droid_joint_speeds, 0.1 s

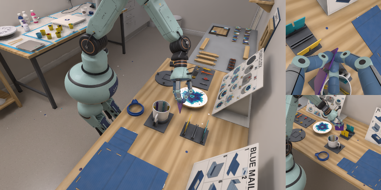R joints 8 23 110 -65 42 -150, 490 -223 189, 18 -65 -74, -97 -25 -1, 0, tips 0 -9 146, 6 4 145, -5 4 146. Torso joints 285. Base. Camera 456 -840 737, -17 73 -66, 97 24 1

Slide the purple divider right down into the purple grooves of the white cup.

[0.11, -0.63, 1.28, -1.94, -0.80, 1.01, 0.93, 0.000, 0.000, 0.000, 0.000, 0.000, 0.000, 0.000, 0.000, 0.000, 0.000, 0.000, 0.000, 0.00]
